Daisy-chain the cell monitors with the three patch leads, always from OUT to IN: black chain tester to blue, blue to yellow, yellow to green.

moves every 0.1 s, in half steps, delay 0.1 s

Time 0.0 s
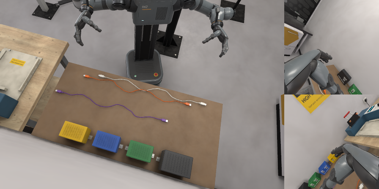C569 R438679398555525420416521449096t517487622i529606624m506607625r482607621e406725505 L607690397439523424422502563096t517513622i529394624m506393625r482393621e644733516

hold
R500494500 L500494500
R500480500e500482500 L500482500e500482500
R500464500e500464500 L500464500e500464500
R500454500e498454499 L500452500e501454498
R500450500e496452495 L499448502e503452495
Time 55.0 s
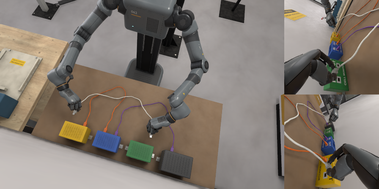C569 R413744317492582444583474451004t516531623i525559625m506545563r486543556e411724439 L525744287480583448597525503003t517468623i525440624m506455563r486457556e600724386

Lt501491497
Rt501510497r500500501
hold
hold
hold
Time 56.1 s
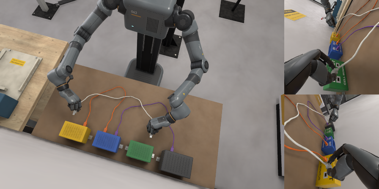C569 R413746317493583444584475452004t515532623i525559625m506545563r486543557e411724438 L525746287480583448597525503003t516468623i525440624m506455563r486457556e599724386

R491546469503494502500 L492550470498506499500
R491530469t502510497i499489496 L492532470
R493512475t502513496i499487495 L493514475t501489497i499511496
R495502487t502515496i499485494 L496502485t502486496i499513495
R499500494t502509498i499490497 Lt501491498i499509497
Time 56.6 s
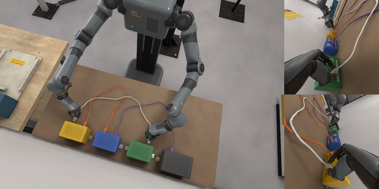C569 R411756309494584446586477455003t514532623i525559625m506545563r486543557e415720429 L523757279478583449597525499003t516467623i525440624m506455563r486457556e592724382

L501500498t502492498
hold
Ri499490496 L500500500t503491498
hold
hold
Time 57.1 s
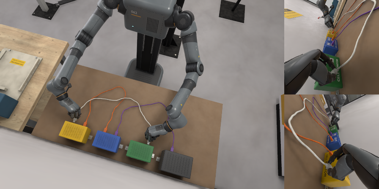C569 R411756309494584446586477455003t514532623i525558625m506545563r486543557e416720428 L523757278478583449597524499003t515467623i525440624m506455563r486457556e591724381

hold
R498498496501504496500 L500498497503498500500
R497498493500508493500 L499498494503496500500
R499500492 L497500493503496500500
R497502493 L496500492
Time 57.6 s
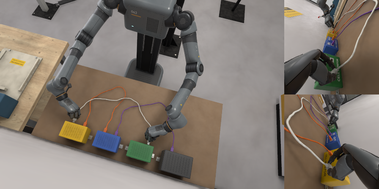C569 R410756308495584446584475452003t514532623i525558625m506545563r486543557e416720427 L523757278479584449597524501003t515467623i525440624m506455563r486457556e590723381

R497500493 L497498493
R499498494 L498500496
R503498495 L497500498
R507500497 L494500498
L494500498
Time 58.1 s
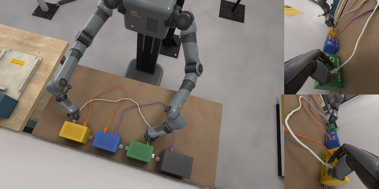C569 R410756306495584446584475452003t514532623i525558625m506545563r486543557e417718425 L522757277480584450597524502003t516467623i525440624m506455563r486457556e589722380

R502500497
R497502493 L499500494t501488496i499511496
R496502492 L500502490t501486495i499513495
Rt502512496i499489496 Lt501484495i499515494
R496504495t503514496i499487495 L500504493t502482494i499517493
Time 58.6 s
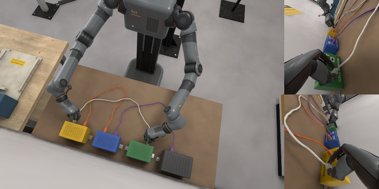C569 R410756306495584446584475452004t514532623i524558625m506545563r486543557e417718424 L522757276480584450597524502003t516467623i525440624m506455563r486457556e588722379

Rt503517495i499485494 Lt503480493i499519492
Rt503519494i498482493 Lt503479492i498520491
Rt503521493i498480491
Rt505526490i498476488 Lt505475490i498523489
R499502492490500503500t507534484i497469481 L497502493494500501500t507468485i498531483
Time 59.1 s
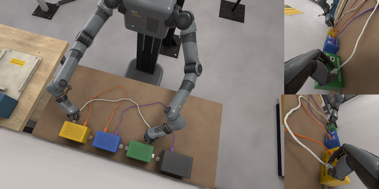C569 R410756306495584446584475452002t513532623i524558625m506545563r486543557e418718424 L522757276480584450597524502002t514466622i525441624m506455563r486457556e588722379

R498504489482500504500i497468481 L496504492490500503500t507467484i497532482
R498506486478500506500t509536483i497467481 L497504490489500502500t507466483i497533481
R498508482478500506500i497468481 L495504489488500503500
R496508478482500504500 L494506488488500503500
R496508475487500505500t509537482 L495506487490500503500t508465483
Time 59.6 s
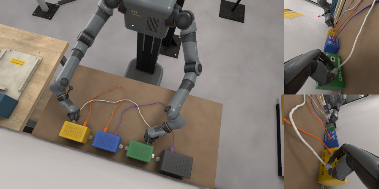C569 R410757305492576435585471455002t512532623i524556624m506545563r486543557e418722427 L522757275479580444597526500001t513466622i524442624m506455563r486457556e588724381

R495510472t509536483i497467480 L493506485489500502500
R494510471 L493508485488500503500
R495508472 L493508483488502503500
L492508480490502503500
R496506482497500500500 L490510476493500503500
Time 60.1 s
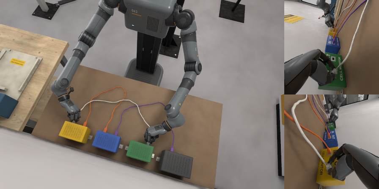C569 R410757303490572431585470457002t512532623i524555624m506545563r486543557e419722426 L522757275477573436596528497001t513466622i524442624m506455563r486457556e589727383

R495504489 L488510472
R495504489 L489510470
L491510474
L493510475
R495502487 L490508476
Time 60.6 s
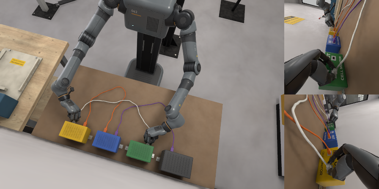C569 R410757303490571430585470457002t512532623i524555624m506545563r486543557e419723427 L521758274476571434596529497001t512466622i524443624m506455563r486457556e588727383

R497502490 L494504484
R497500493 L500500493
R496500495 L499500494
R496500495
L499500492
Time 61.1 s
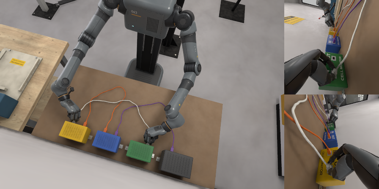C569 R410757304490571431585470457002t511532623i524556624m506545563r486543557e419724429 L521758274476572434596529497001t512467622i524443623m506455563r486457556e589727384

R497500493 L500500493
Rt508528490i498474486 Lt507473489i498524487
R497498498t502510497i499491496 L501498498t502490498i499509497
R497498505t500499500i500501500 L503496502t500501500i500499500
R495494507t500499500i500501500 L505494503t500501500i500499500
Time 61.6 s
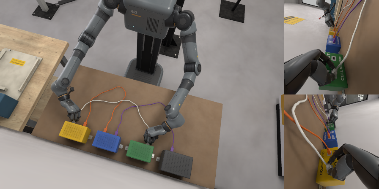C569 R410757304490571431585470457002t511532623i524556624m506545563r486543557e419724429 L521758274476571434596529497002t512467623i524443624m506455563r486457556e589728384

R497486508502500501500t500498500i500501500 L505486506t500501500i500499500
R500462520506500499500t500497500i500500499 L510460517504500498500t500502500i500499500
R502436531508500499500t501495500i500504499m500499502r500499501 L518438530510500497500t501507500i500495500m500500502r500501502
R501426543512500497500t503491500i501511500m500499505r500499505 L526426539514502498500t503511500i501488500m500501506r500502505
R501428550515500496500t504487501i501516501m500500506r500497506e461482534 L534426542517502497500t504515501i502483501m500502507r500503506
